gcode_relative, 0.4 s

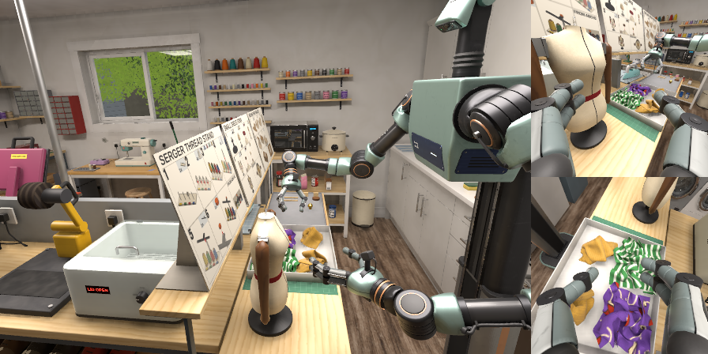R 524 -257 205, -10 69 -72, 92 34 20, 59, tips 0 -38 145, 12 37 146, -12 38 146. L 393 190 259, 64 -77 0, -77 -64 0, 99, tips 0 59 146, 12 -58 147, -12 -58 147. Base. Camera 446 864 692, 16 -94 -29, -99 -16 -4

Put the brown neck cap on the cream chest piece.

T1 G91 G1 X-20.2 Y-88.8 Z-33.1 A-13.5 B-6.8 C7.0 S59.8
